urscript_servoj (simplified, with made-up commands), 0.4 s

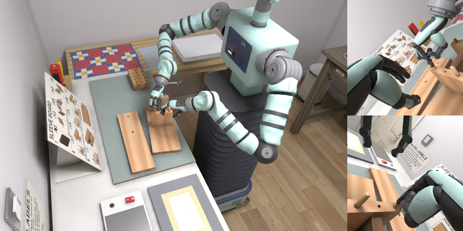R joints 49 44 -68 113 32 -49 70, 440 -10 1000, 20 29 -94, 73 59 34, 0, tips 18 37 68, 14 40 105, 5 36 63. L joints 22 40 -36 131 41 -73 58, 405 81 1043, 26 -25 -93, -82 44 -35, 36, tips 13 -15 105, 18 -64 106, 4 -64 105. Torso joints 371. Base. Camera 721 860 1867, -28 -65 -70, -93 35 5
right: servoj([0.8558, 0.7666, -1.1796, 1.9775, 0.5594, -0.8522, 1.2190])
right: rq_move(255)
right: set_thumb([0.018, 0.037, 0.068])
right: set_index([0.014, 0.040, 0.105])
right: set_middle([0.005, 0.036, 0.063])
left: servoj([0.3787, 0.6919, -0.6306, 2.2861, 0.7234, -1.2812, 1.0037])
left: rq_move(141)
left: set_thumb([0.013, -0.015, 0.105])
left: set_index([0.018, -0.064, 0.106])
left: set_middle([0.004, -0.064, 0.105])
set_torso([0.371])
set_base([0.000, 0.000, 0.0000])

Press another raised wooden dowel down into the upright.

right: servoj([0.8390, 0.7461, -1.1932, 1.9360, 0.5368, -0.8297, 1.2063])
right: set_index([0.014, 0.043, 0.105])
left: servoj([0.3841, 0.6924, -0.6294, 2.2793, 0.7294, -1.2788, 1.0017])
left: rq_move(139)
left: set_thumb([0.013, -0.014, 0.105])
left: set_index([0.018, -0.063, 0.106])
left: set_middle([0.003, -0.064, 0.106])
set_base([0.000, 0.000, -0.0005])
